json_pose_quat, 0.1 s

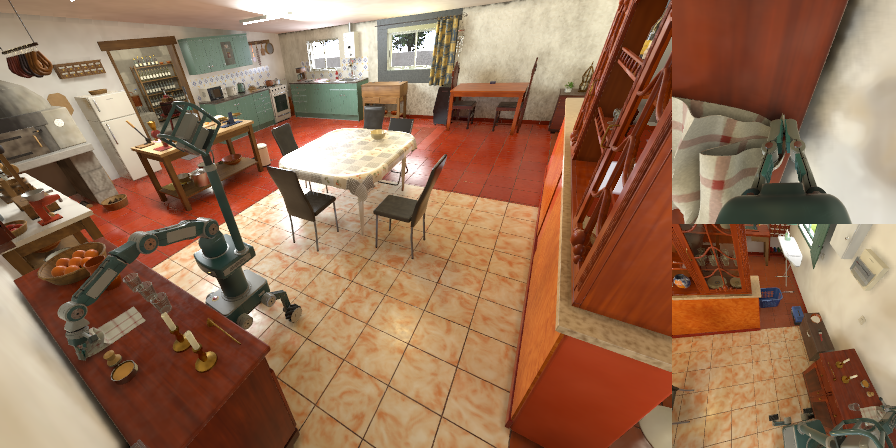R 759 188 23, 35 13 -93, 87 33 37, 2. Base. Camera 614 1484 1000, -64 -53 -56, -58 81 -10
{"arm": {"position": [0.759, 0.188, 0.023], "rotation": [0.108, 0.556, 0.810, 0.156], "gripper": 0.002}, "base": [0.000, 0.000, 0.000]}

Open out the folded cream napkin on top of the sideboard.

{"arm": {"position": [0.765, 0.187, 0.018], "rotation": [0.109, 0.563, 0.805, 0.155], "gripper": 0.012}}
